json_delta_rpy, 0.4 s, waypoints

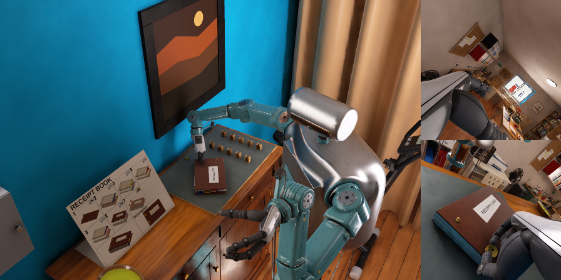R 352 -554 45, 0 0 -100, 13 99 0, 7, tips 18 31 107, 18 62 108, 6 45 63. L 465 407 611, 99 -11 0, -11 -99 0, 96, tips 15 12 123, 21 -106 124, 4 -106 125. Base. Camera 621 1024 1339, -16 -79 -59, -97 22 -3

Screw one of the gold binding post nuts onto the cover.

{"right": {"position": {"x": 0.8, "y": 1.4, "z": -2.5}, "rotation": {"roll": -0.4, "pitch": 0.0, "yaw": -19.6}, "grip": 0.00, "thumb": {"thumb_x": -0.4, "thumb_y": 4.6, "thumb_z": -2.1}, "index": {"index_x": 1.0, "index_y": -6.0, "index_z": -2.2}, "middle": {"middle_x": 0.0, "middle_y": 0.0, "middle_z": -0.1}}, "left": {"position": {"x": 0.1, "y": 0.1, "z": -0.1}}}
